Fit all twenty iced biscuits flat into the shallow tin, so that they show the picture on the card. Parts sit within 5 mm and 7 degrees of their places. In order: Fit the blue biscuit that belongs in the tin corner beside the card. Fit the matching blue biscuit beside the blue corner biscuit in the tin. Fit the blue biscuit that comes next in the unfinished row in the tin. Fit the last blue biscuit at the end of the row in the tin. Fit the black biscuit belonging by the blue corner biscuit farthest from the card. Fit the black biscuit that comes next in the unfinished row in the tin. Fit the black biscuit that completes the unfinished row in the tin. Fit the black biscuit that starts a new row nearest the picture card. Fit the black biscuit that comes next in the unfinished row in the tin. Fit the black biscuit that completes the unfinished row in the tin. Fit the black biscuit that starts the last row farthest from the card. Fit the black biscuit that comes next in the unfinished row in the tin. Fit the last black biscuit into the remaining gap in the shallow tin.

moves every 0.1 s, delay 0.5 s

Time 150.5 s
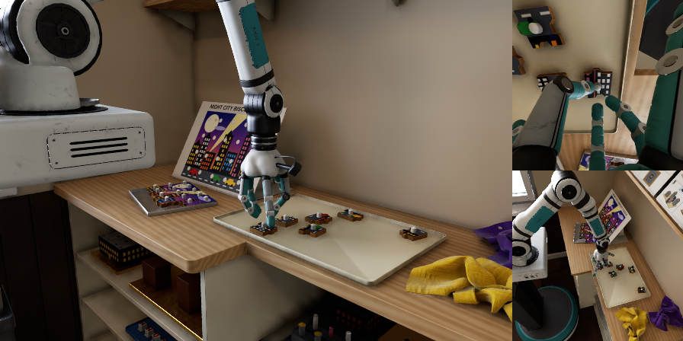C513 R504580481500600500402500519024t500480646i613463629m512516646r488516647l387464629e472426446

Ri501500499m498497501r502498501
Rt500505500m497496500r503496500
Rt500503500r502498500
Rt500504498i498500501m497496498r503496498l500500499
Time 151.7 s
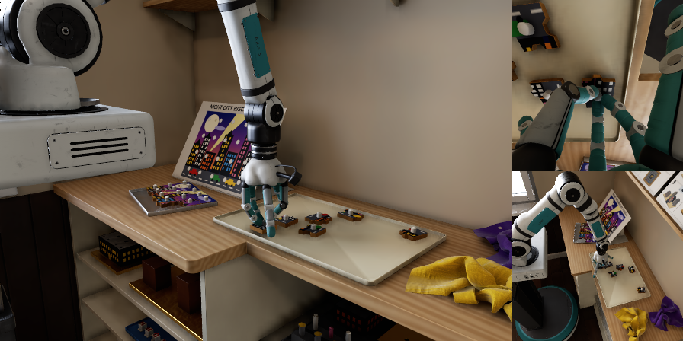C513 R504582481500600500402500519008t500489646i607465634m507510646r493510646l397467638e473428447

R448497534500468500500t500509495i493502504m495493496
R447499536500467500500t500510494i493502504m494492495r506492494
R447500536500467501500i494502503
R447500535500467501500i495502502
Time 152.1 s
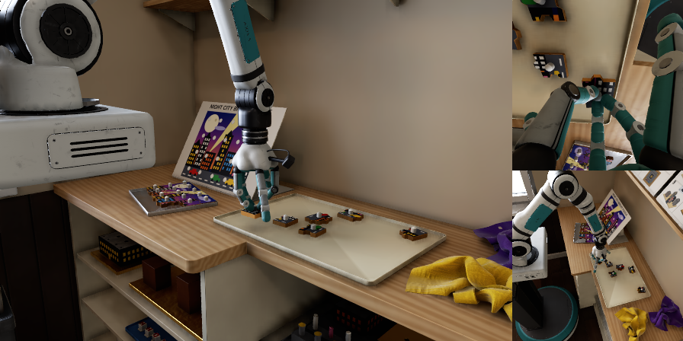C513 R495575487500600500400500500008t500489646i600467639m507510646r493510646l399467640e464423448

R447499534501467501500r506492495
R449500532501469501500
R458504527501474501500
R468509522501480501500
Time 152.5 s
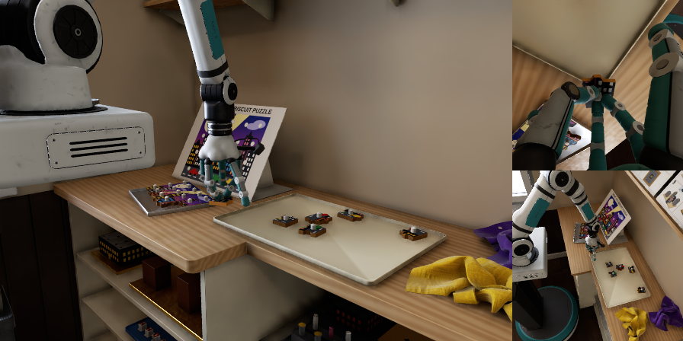C513 R472574503501600499412501453007t500489646i593470643m507510646r493509646l405469643e450423457

R481513513500488501500
R492513505500494500500
R498511501501498500500
R499508499
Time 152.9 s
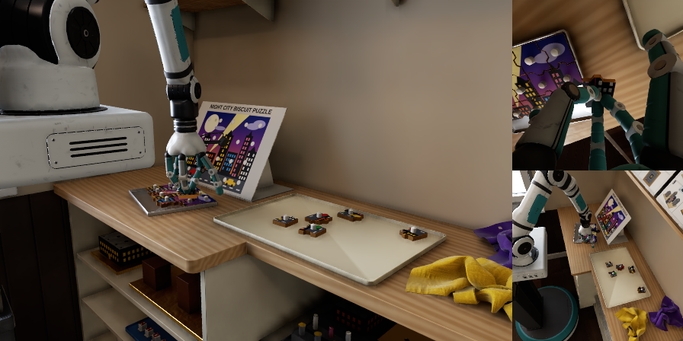C513 R449575517501600499444500417007t500489646i589471645m507510646r493510646l405469643e439427463

hold
hold
hold
R501499499500498500500
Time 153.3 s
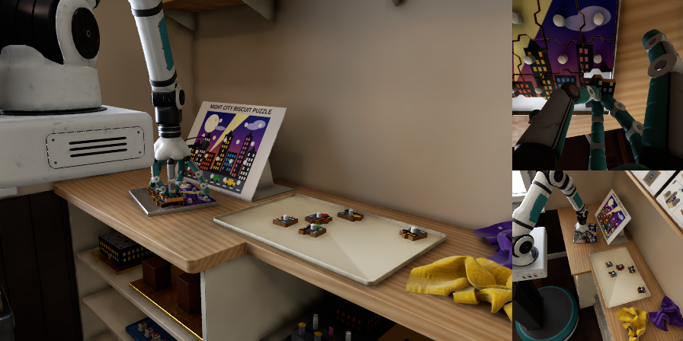C513 R442580522501600499458500409007t500489646i589471645m507510646r493509646l405469643e436432468

R501499499500495500500
R501500499500495500500
R500502498
R500503498
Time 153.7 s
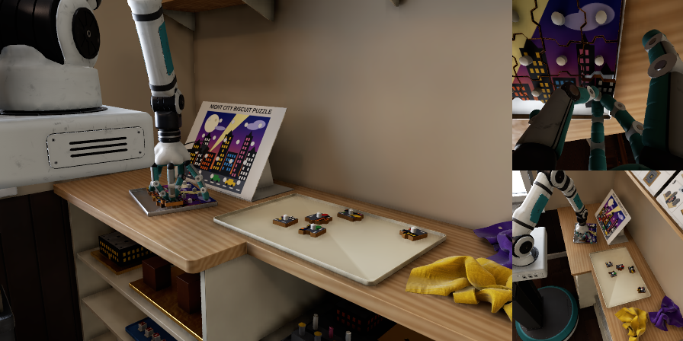C513 R442582522500600500458500409007t500489646i589471645m507510646r493509646l405469643e436432468

R500504499
R500504500501499500500
R500504500
R500504499
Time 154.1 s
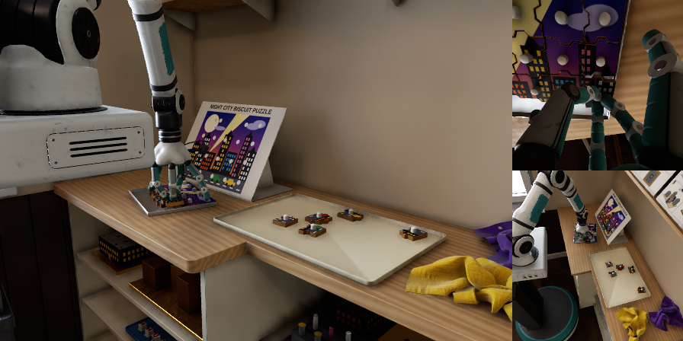C513 R442582522500600500463500407007t500489646i589471645m507510646r493509646l405469643e436433469

hold
hold
R500499499
hold
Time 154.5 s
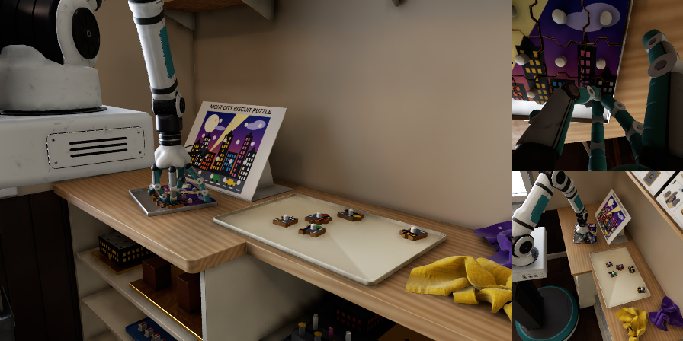C513 R442584523500600500464500407007t500489646i589471645m507510646r493509646l405469643e436435470

Rt500506497m497495497r504495497l497499498
R500498498t500501499m499499499r501499499l499500500
Rt500499500m500501500r500501500
R500499498m500501500
R500501498t500500499m500501500r500501500
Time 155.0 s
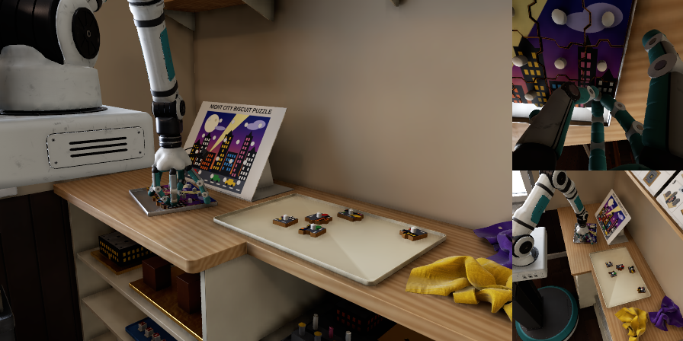C513 R443586523500600500464500407007t500489646i589471645m507510646r493509646l405469643e436435470

Rt500499500m501501500r499501500l501500500
R500498499t500496500i504499498m502503500r497503500l497499498
R500494499t500492500i513496493m504505500r495506500l491497494
R500489498t500494500i516495491r496505500l488496492
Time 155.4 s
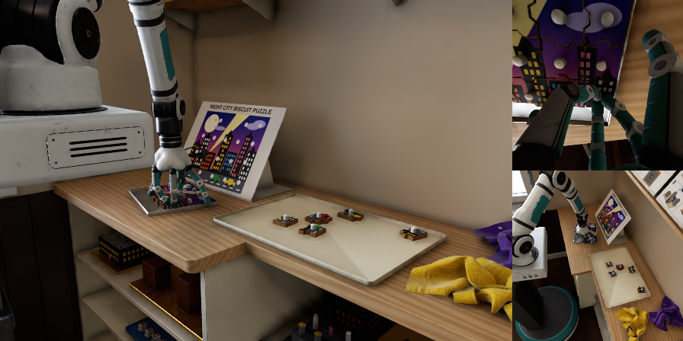C513 R443585523500600500464500407010t500487646i589471645m507511647r492511647l405469643e437435470

R503483498500502500500i513496492r498503500l488496491
R509479496500505500500i512496491l492497493
R521479490500511500500i509497493l493498494
R535482484500518500500
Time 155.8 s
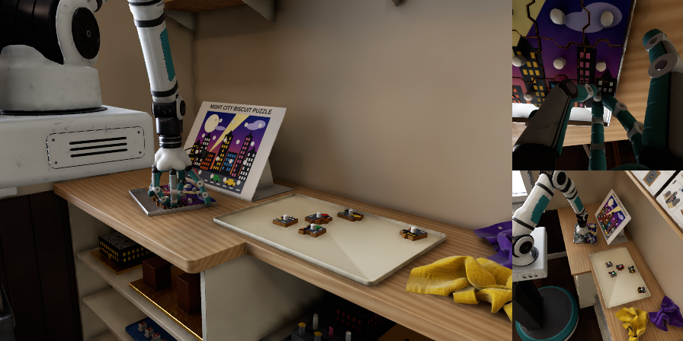C513 R443585523500600500464500407017t500483646i593470643m509513646r490513646l402468641e437435470

R549488480500524500500i503499497l497499497
R558495476500528500500
R564498474500531500500
R567499473499532500500i502499498l498499498
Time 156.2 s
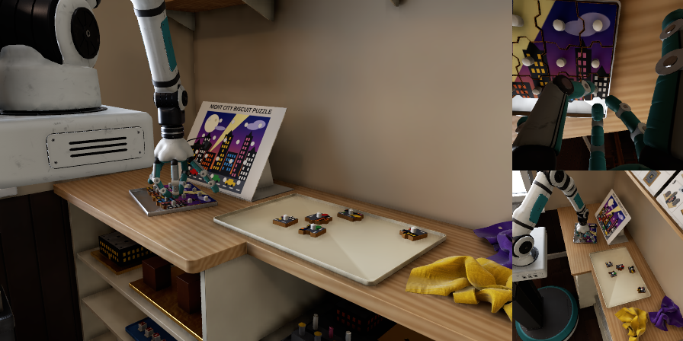C513 R447577521501600500456500410024t500480646i610465632m511516646r488516646l390464632e439429465

R568499473499531500500i502499498l497499497
R566500473500531499500
R563502475500531499500i504499496
R558505477500529499500
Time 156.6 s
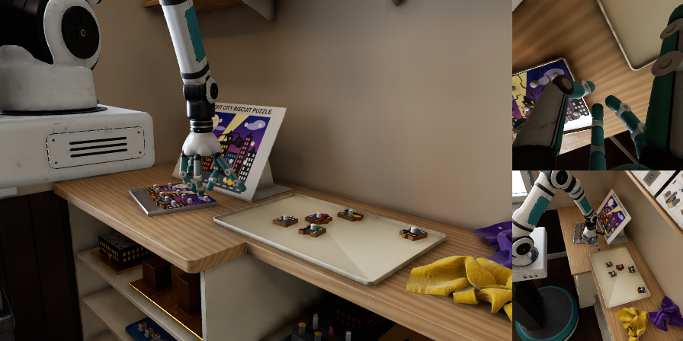C513 R472574511500600500424500436024t500480646i610465632m512516647r488516646l389464631e452426459

R549509481499524499500
R537510485499518499500
R521508491500510499500
R509504495500504499500
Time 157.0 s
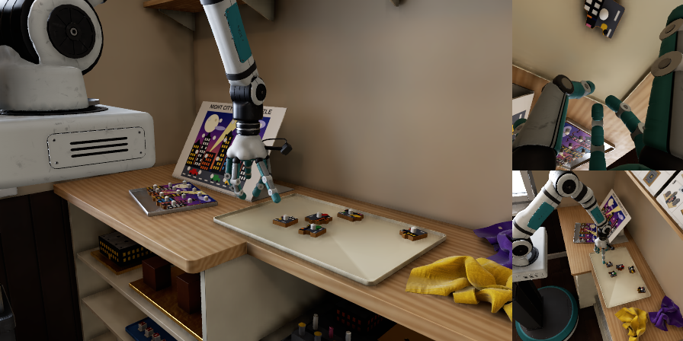C513 R501575501499600500402499478024t500480646i610464632m512516647r488516646l388464630e467428453

hold
R500500499
hold
hold
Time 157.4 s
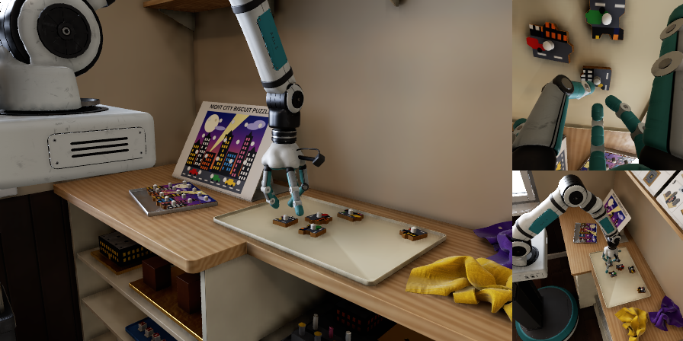C513 R518579495499600500400499506024t500480646i610464632m512516647r488516646l388464630e477434450

R500502499
R500505498t500501500i502499497m499499500r501499500l499500499
R500510498
R500514498t500504498i501499499m497496498r503497498l501500500
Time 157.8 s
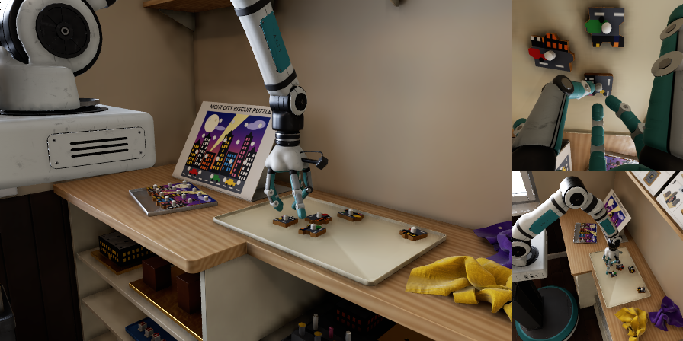C513 R518579494500600499400500507024t500480646i610464632m512516647r488516646l388464630e477434451

R500511498t500502500i503499497m499498500r501498500l498499498
R499505499t500504501m498496501r502497501
R499501499t500504502i503499497m498497501
Rm497496500r503496500
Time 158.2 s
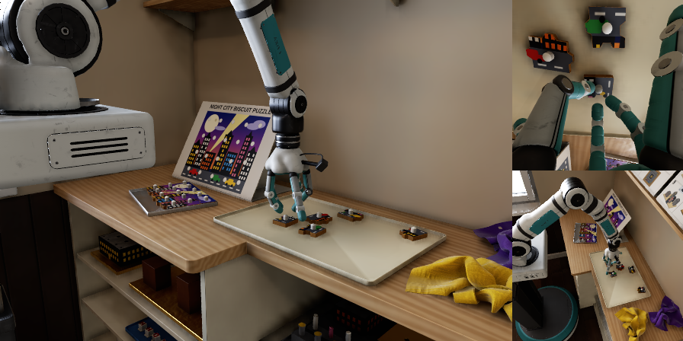C513 R518582494500600499400500507023t500481646i609465632m511516647r489516646l389464631e478436452

Rt500505500m497496500r503495500
R500498498t500505498i502499498m497496498r503496498
R500494498t500508495i499500501m495493496r505494496l503501502
R499490499t500508495i496502504m495493495r505494495l506502505
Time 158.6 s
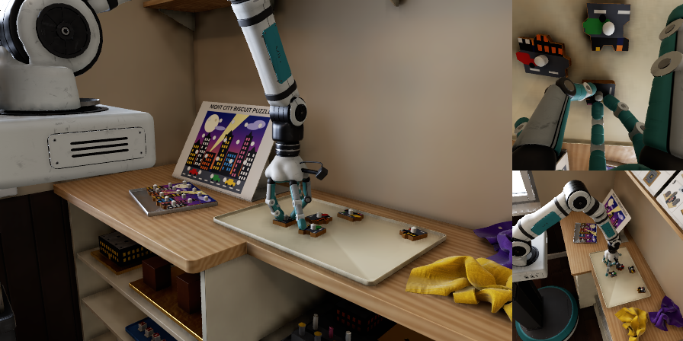C513 R518586494500600499400500507014t500485647i610464632m509512647r491513647l389464630e479438453

R496484500500501500500t500507496i494502505m496494496r504496497l508503507
R491481501t500506496i493502506l505502504
R481480504501502500500i494502504l503501502
R468482507500504500500t500507496r504496497l502501502
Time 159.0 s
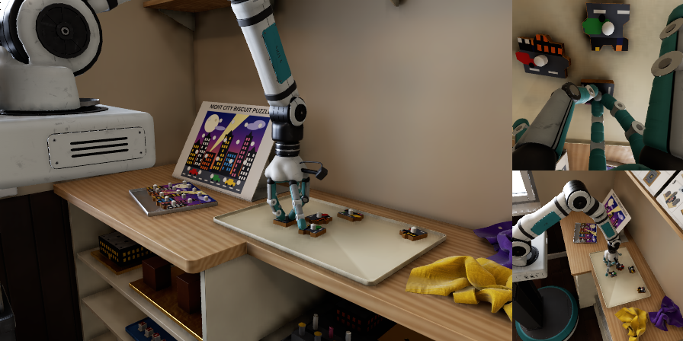C513 R518584494500600499400500507008t500488646i609464633m507510647r493509646l391464632e479438452

R454487510500506500500t500508496i498501501m495494496r504495497l503501502
R443493512500506500500t500509495m494493495r505494496
R439497514500507501500i503499498m494492494r505494495l501500501
R439498516500507501500
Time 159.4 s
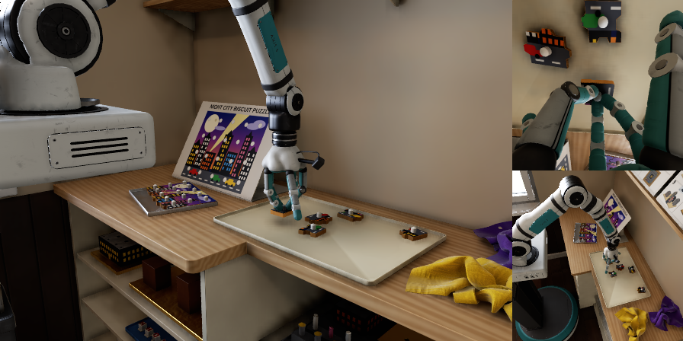C513 R514578495500600500400500509008t500488646i602467638m507509647r493509646l398467639e474432451

R438499515500507500500
R437500514500507500500
R437499514501507501500t500510494
R439498514501507501500r506494495
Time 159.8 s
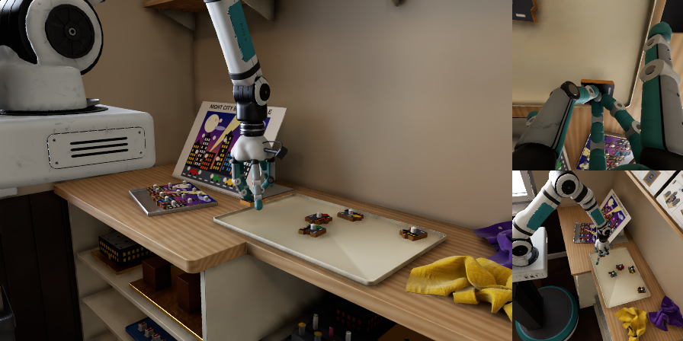C513 R487574502500600499402501520007t500488646i596469642m506509646r493509646l403468642e462426453

R440498514500507501500
R443500514500507501500m495491494
R452505513500506501500
R463509510501504501500
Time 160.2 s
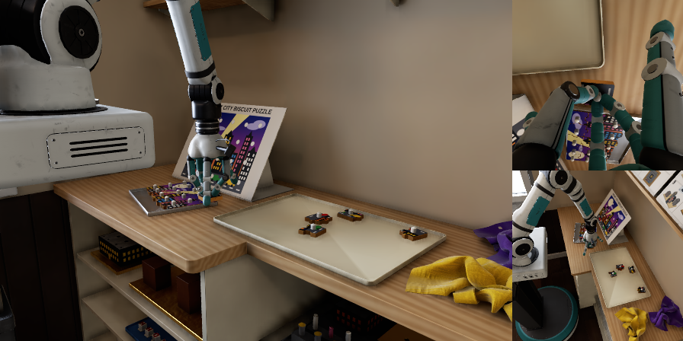C513 R463574507501600500404501529007t500488646i598468641m506509646r493509646l401468640e447423458

R478512506501503501500
R490513502
R497512500
R500508500
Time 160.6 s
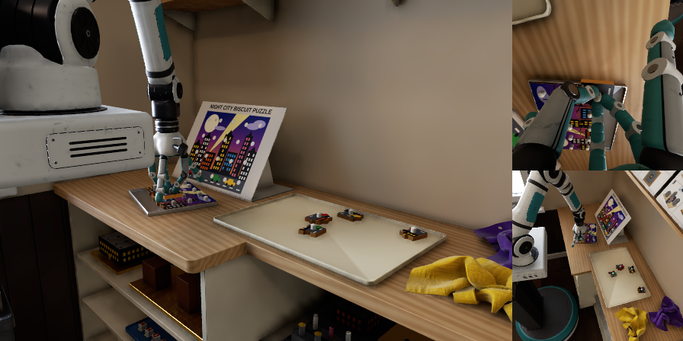C513 R438575513501600499408501539007t500488646i598468641m507509646r493509645l400468640e434424462

R500504499
hold
hold
hold
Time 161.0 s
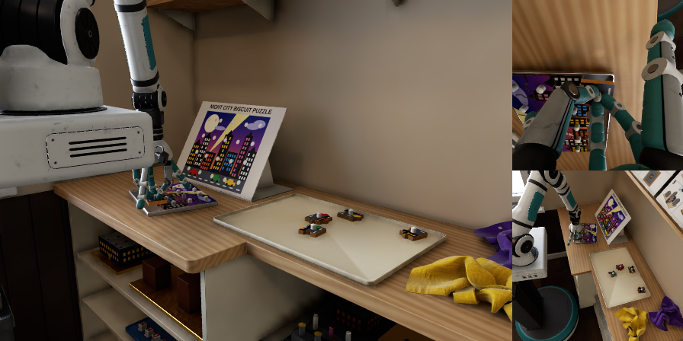C513 R432581515500600500409500541007t500488646i598468641m507509646r493509645l400468640e430429466

R500498499500497500500
R500499499500495500500
R500500499
R500502498500499500500
R500504499
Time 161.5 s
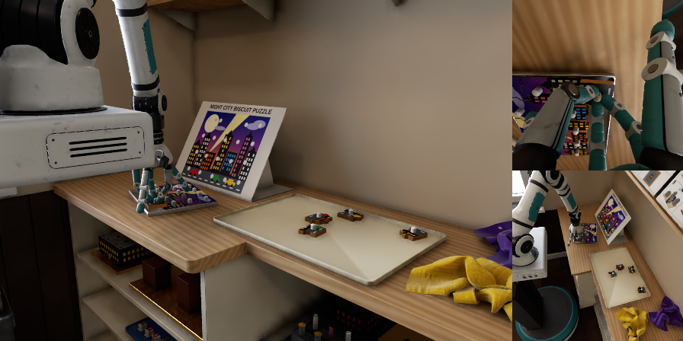C513 R432582515500600500409500541007t500488646i598468641m507509646r493509645l400468640e431429466

R500505499
R500505499
R500504498
R500502498
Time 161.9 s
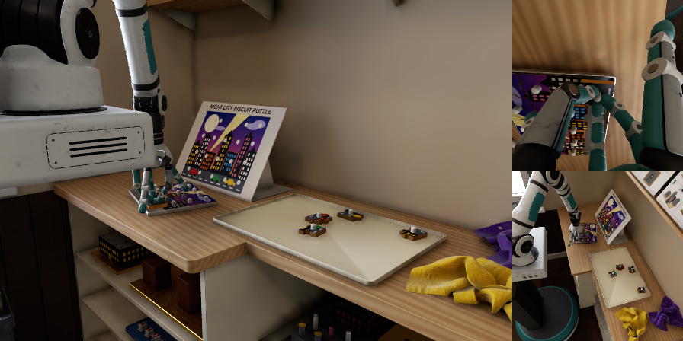C513 R432583515500600500407500537007t500488646i598468641m507509646r493509645l400468640e431430467

hold
R500499499
hold
Rt500509495m494492495r505495497
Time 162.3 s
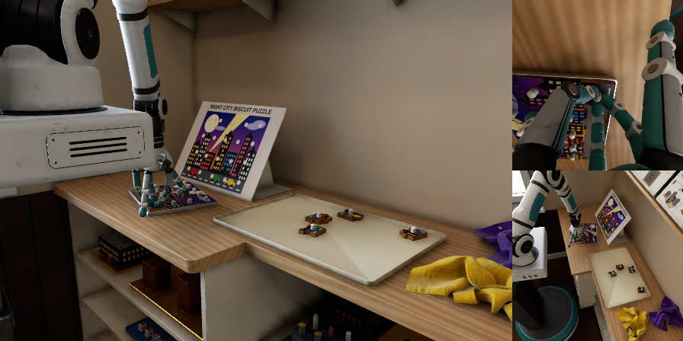C513 R432585515500600500407500537007t500488646i598468641m507509646r493509645l400468640e431432468

R500500499t500504498i501500500m497496498r502498499
R500500499500499500500t500499500m501500500r500500499
Rr500500499
Rm501501499r500501499
Rt500500499i499500501r499501500
Rt500498500m501502500r499502500
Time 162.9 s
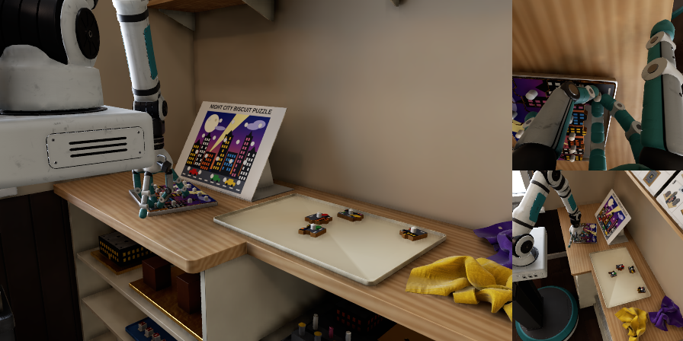C513 R432585515500600500407500537008t500488646i598468641m507509646r493510646l400468640e431432468

R500496499t500494500i502499499m504505500r497505500l498499498
R500492499t500494500i508497494m504506500r497505500l493498495
R502486499i510497493r497504501l490497492
R506481499500501500500i506498495l491497493
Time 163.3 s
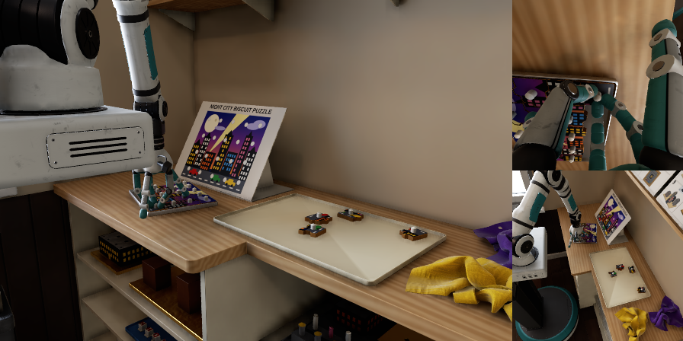C513 R432586515500600499407500536011t500486646i598468641m508510646r492511646l400468640e431432469

R517479497500504500500t500499501i504499496m501501501l493498494
R530480495500506500500i504499496
R546486494500508500500i506498495l497499497
R559493492500511500500i505498496
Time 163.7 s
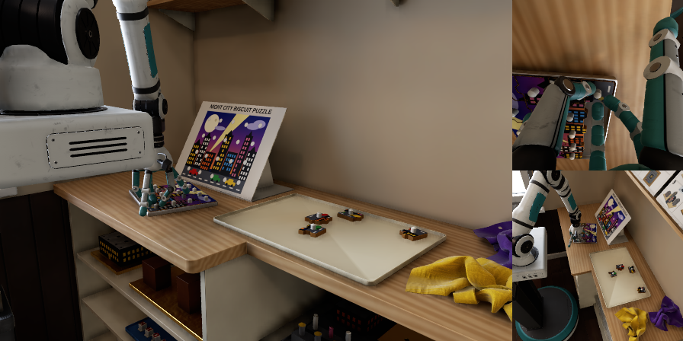C513 R433582516500600500407500536022t500481646i603466637m511515646r489515646l395466636e431430467

R567496492500512500500i505498496
R569497492500512499500i504499497l498499498
R569498492500513499500i504499496
R569499492500513499500i504499496
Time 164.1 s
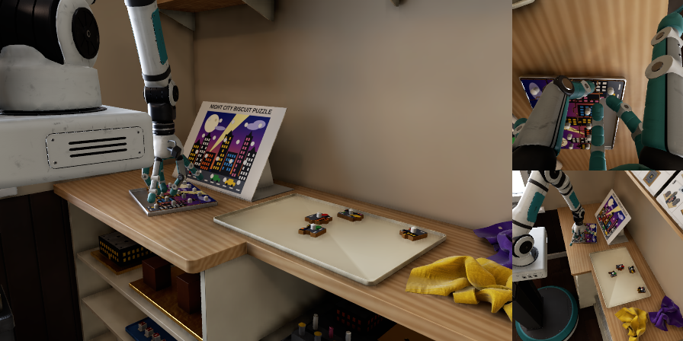C513 R445575514500600500410500544025t500480647i605466637m512517647r488516646l388464630e438425462

R570500492500513499500l499500499
R571499493500513499500i502499498
R571499494500513499500
R571499494500513499500
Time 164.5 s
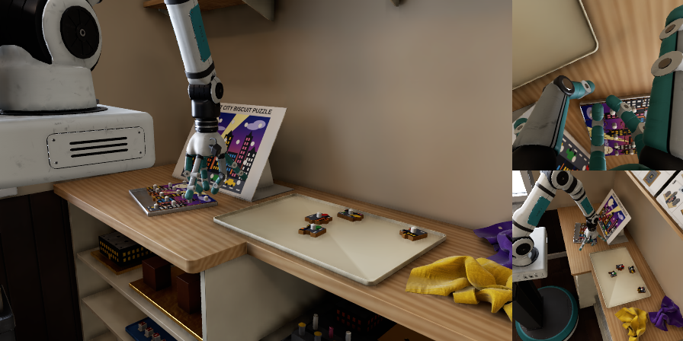C513 R475574512499600500420500560025t500480647i609465632m512517647r488516646l388463630e454427459

R571499493500513499500
R570499492500512499500l498499498
R568502491500512499500
R566505490500512499500
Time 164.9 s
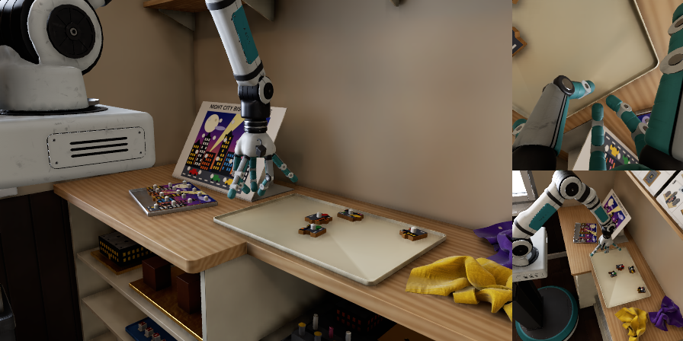C513 R511574509499600500436500576025t500480647i613463629m512517647r488516646l389464631e469433456

R557508491500511499500
R546509494501509499500
R530509497501506499500
R515507498
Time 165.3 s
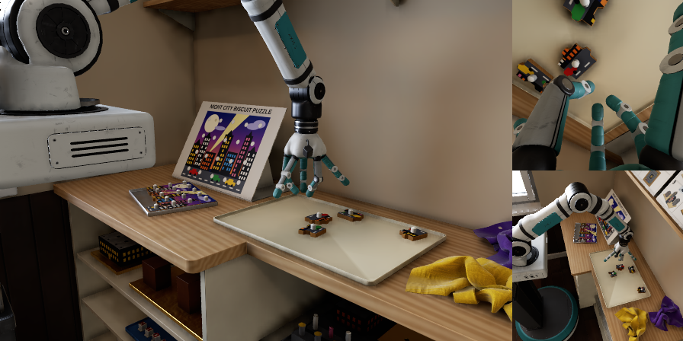C513 R538574507500600499449500586025t500480647i613463629m512516647r488516646l388463630e484444453

R506503498500501499500
R501500499
hold
hold
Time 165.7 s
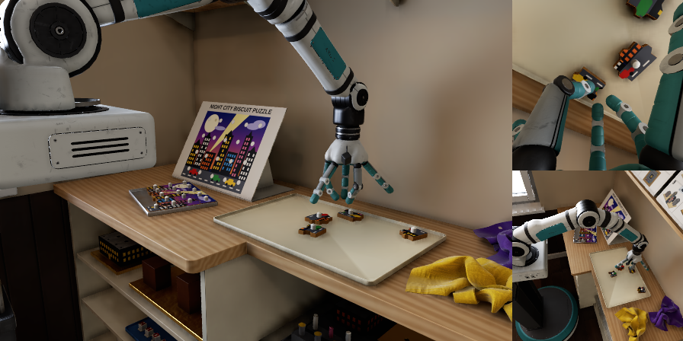C513 R559578505499600500461500592025t500480647i613463629m512516647r488516646l387463629e493458452

R500502499
R501505499t500502500m499499500r501499501
R501510499t500503499i499500501m498498499r501499500l501500501
R501513499t500507497i496501504m496495498r503496498l503501503
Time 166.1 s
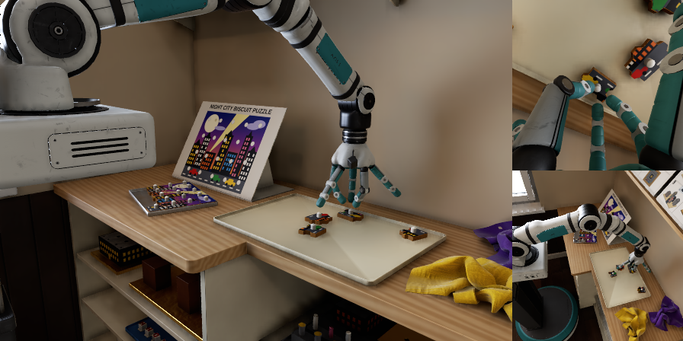C513 R560580505500600500462500593025t500480647i613463629m512516647r488516646l387463629e494460452

R500510499t500503500i501500500m498498500r502498500l500501500
R500505499t500503501i501500499m498497501r502497501l499500499
Rt500502501m498498501r502497501
Rt500504500m497496500r503496500l498499498
